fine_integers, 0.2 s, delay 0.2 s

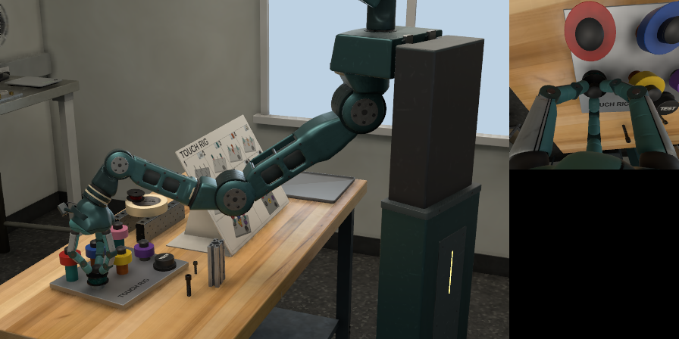R 451 474 70, 0 0 -100, -34 -94 0, 22, tips 0 -18 152, 17 10 152, -17 10 152. Base. Camera -832 1318 780, 65 -69 -31, -73 -68 -1
45101,47404,6979,30926,-5431,-26,2159,0,-1833,15209,1677,968,15205,-1697,980,15186,0,0,0

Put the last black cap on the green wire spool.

45168,47389,7801,30930,-5441,-12,2075,0,-1630,15209,1319,742,15192,-1935,1081,15195,1,0,-5
